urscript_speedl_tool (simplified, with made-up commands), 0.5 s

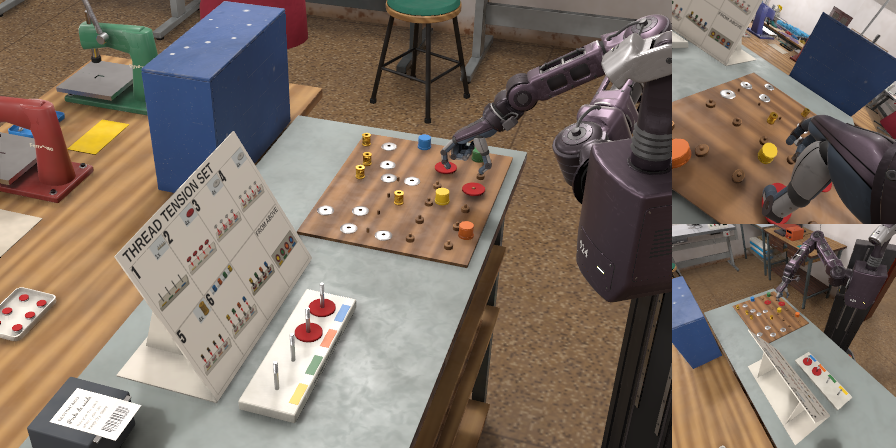R 254 1041 1715, -6 98 -21, -95 0 31, 39, tips 13 4 97, 13 75 97, 6 36 62, -8 34 55, -18 32 49. Base. Camera 1127, -1 57 82, 100 2 0

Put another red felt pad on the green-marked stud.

speedl(in_tool([-0.062, -0.028, 0.020, -0.02, -0.02, 0.05]), a=5)
rq_move(133)
set_thumb([0.000, 0.000, 0.000])
set_index([0.000, 0.000, 0.000])
set_middle([0.000, 0.000, 0.000])
set_ring([0.000, 0.000, 0.000])
set_little([0.000, 0.000, 0.000])
set_base([0.000, 0.000, 0.000])
